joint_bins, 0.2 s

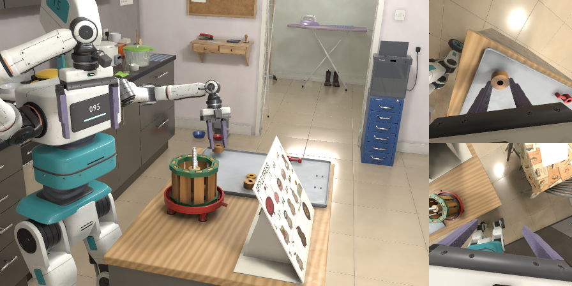R joints 144 45 -102 96 -49 112 -105, 360 -230 1260, 0 0 -100, -34 -94 0, 128. L joints 127 118 -114 95 -89 90 -59, 288 592 932, 27 -22 -94, 63 77 0, 49. Torso joints 386. Base. Camera 1248 -1099 1679, -47 81 -35, 86 51 2

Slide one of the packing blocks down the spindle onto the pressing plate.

128 128 128 127 128 128 128 255 131 125 142 144 130 143 150 77 127 128 128 128
